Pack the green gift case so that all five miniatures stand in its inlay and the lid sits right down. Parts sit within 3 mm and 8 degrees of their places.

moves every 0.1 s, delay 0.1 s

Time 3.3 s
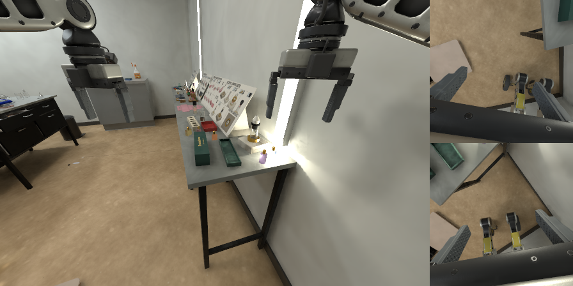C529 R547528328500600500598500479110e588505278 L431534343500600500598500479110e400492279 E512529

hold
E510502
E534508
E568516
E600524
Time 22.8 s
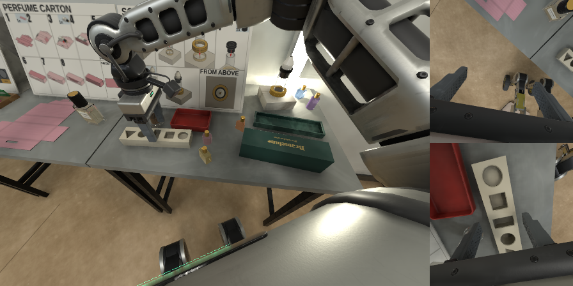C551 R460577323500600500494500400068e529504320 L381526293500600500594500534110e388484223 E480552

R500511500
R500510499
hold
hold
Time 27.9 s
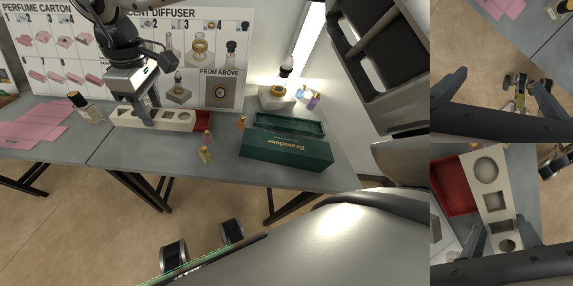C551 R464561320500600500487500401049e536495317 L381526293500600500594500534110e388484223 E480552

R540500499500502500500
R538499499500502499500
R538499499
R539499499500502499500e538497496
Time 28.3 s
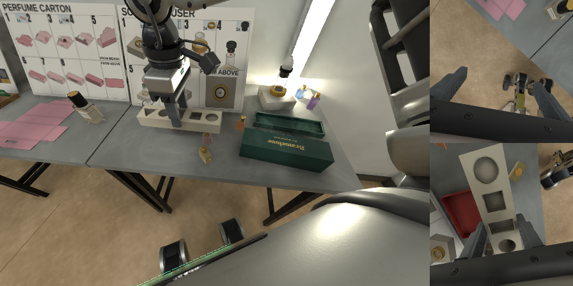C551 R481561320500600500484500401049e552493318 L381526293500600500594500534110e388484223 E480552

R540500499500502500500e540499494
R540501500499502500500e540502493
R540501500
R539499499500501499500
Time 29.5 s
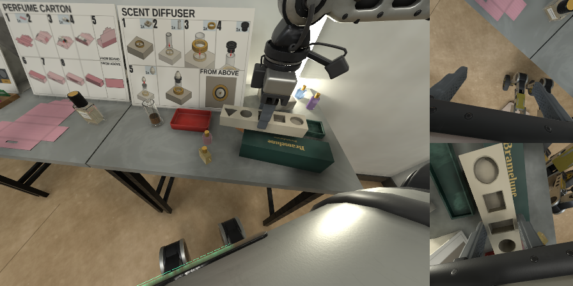C551 R532562318499600500477500403049e603505302 L381526293500600500594500534110e388484223 E480552

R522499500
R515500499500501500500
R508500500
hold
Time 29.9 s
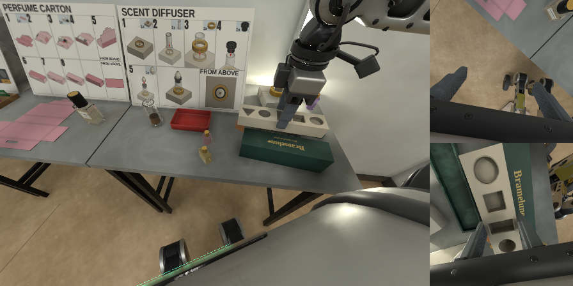C551 R542562318500600500475500403049e611512295 L381526293500600500594500534110e388484223 E480552

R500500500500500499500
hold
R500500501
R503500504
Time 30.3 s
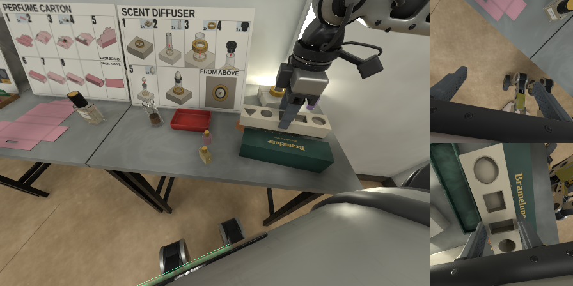C551 R543562318500600500475500403049e611512295 L381526293500600500594500534110e388484223 E480552

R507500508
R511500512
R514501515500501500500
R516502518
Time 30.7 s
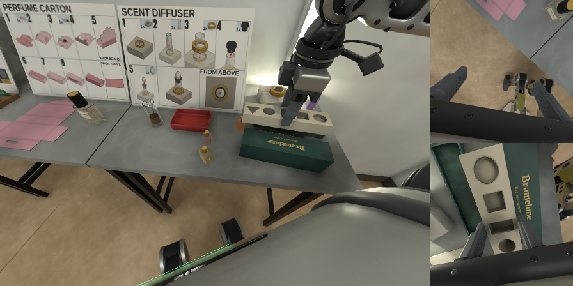C551 R546562321500600500475500403049e612514294 L381526293500600500594500534110e388484223 E480552

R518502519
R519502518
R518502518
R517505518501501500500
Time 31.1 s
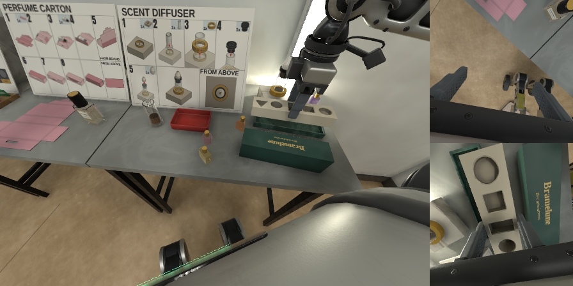C551 R553563329500600500474500403049e614517292 L381526293500600500594500534110e388484223 E480552

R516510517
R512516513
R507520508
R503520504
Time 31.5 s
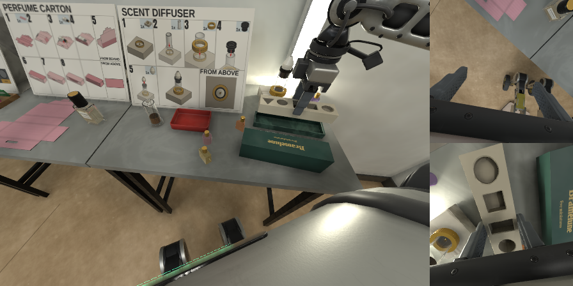C551 R560567336500600500473500404049e615520291 L381526293500600500594500534110e388484223 E480552

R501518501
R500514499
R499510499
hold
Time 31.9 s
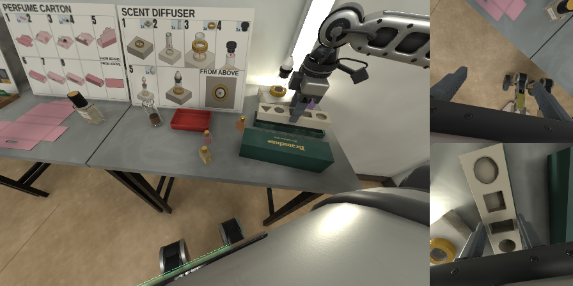C551 R561575337500600501474501404049e616522290 L381526293500600500594500534110e388484223 E480552

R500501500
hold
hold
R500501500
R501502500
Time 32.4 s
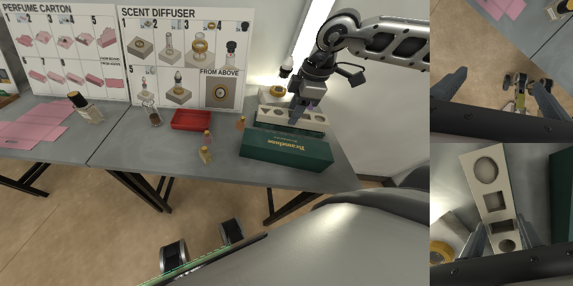C551 R561576337500600501474501404049e616522290 L381526293500600500594500534110e388484223 E480552

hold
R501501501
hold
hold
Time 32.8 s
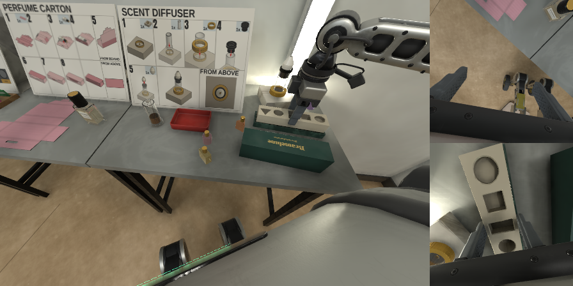C551 R561577337500600501473501404049e616523290 L381526293500600500594500534110e388484223 E480552

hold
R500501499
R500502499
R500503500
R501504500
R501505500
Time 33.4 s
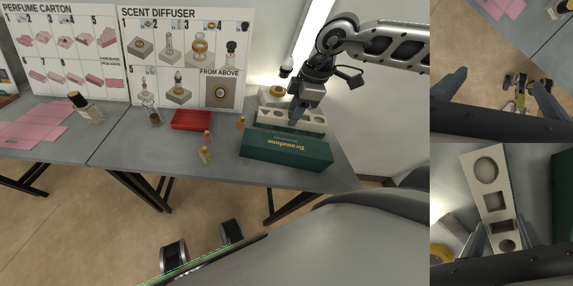C551 R561578337500600501474501404049e616523290 L381526293500600500594500534110e388484223 E480552

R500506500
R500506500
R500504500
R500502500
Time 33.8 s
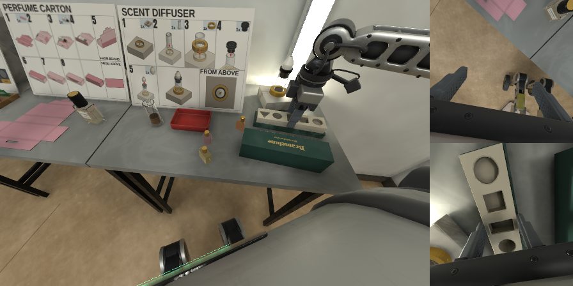C551 R561580337500600501473501404049e616523290 L381526293500600500594500534110e388484223 E480552

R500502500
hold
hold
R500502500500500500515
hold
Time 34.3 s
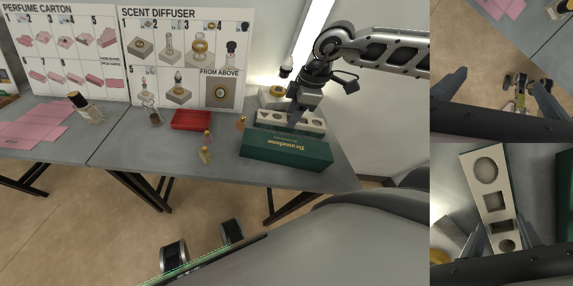C551 R561580337500600501474500404049e616523290 L381526293500600500594500534110e388484223 E480552

hold
hold
hold
hold
R500493500
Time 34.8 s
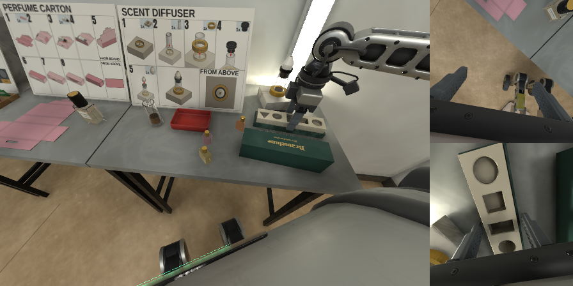C551 R561581337500600501474500404064e616523290 L381526293500600500594500534110e388484223 E480552

R500485499
R501475500
R503470501500498500500
R507471502499492500500
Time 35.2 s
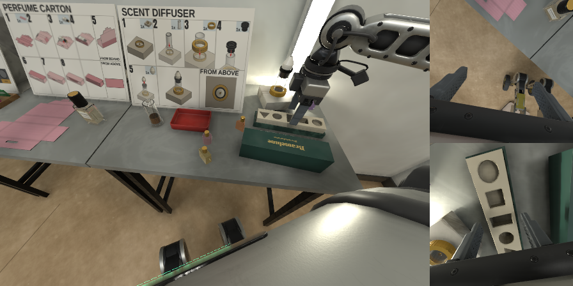C551 R561575337500600501473501404064e616523290 L381526293500600500594500534110e388484223 E480552

R511476503499486500500
R514484505500483500500
R514492506500482500497
R514497506500482500500
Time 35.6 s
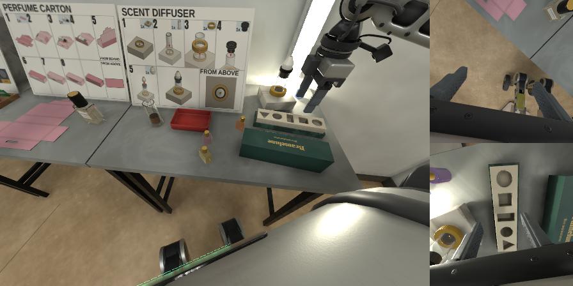C551 R566564338499600500494500400064e617522289 L381526293500600500594500534110e388484223 E480552

R514499505500482500497
R515498505500482500500
R515498506500482499496
R515499506500482499500
